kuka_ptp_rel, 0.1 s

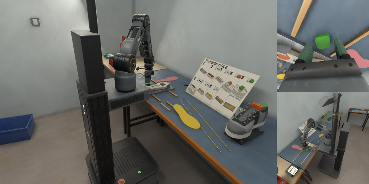R joints -33 39 117 0 24 77, 388 214 41, 0 0 -100, 68 73 0, 64. Torso joints 519. Base. Camera -367 -874 599, 46 76 -45, 86 -51 1

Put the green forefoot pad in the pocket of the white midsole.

PTP_REL {A1 0.12, A2 0.94, A3 -0.43, A4 0.00, A5 -0.50, A6 -0.12}
